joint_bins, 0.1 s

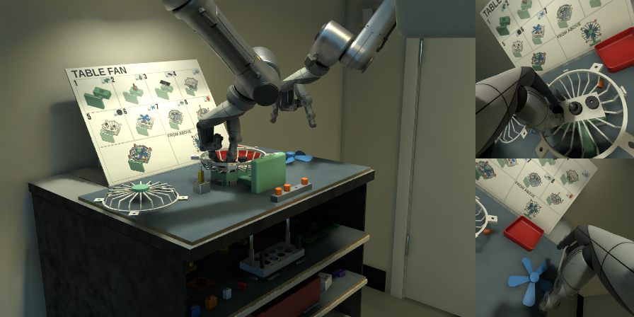R joints 81 59 -124 102 14 -32 111, 664 -262 113, 0 0 -100, 99 13 0, 74, tips 9 -10 133, 17 112 134, 6 47 80, -11 43 71. L joints 84 20 -120 97 43 -69 142, 624 6 62, 0 -2 -100, -92 -39 1, 7, tips 16 -33 134, 18 -64 135, 7 -48 76, -11 -44 68. Torso joints 834. Camera -245 675 346, 75 -62 -25, -64 -77 -2

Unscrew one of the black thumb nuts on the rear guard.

128 128 128 128 128 128 128 181 128 128 128 128 128 128 128 128 128 128 128 128 123 120 141 111 153 108 147 0 128 128 129 128 128 128 128 128 128 128 128 128 128
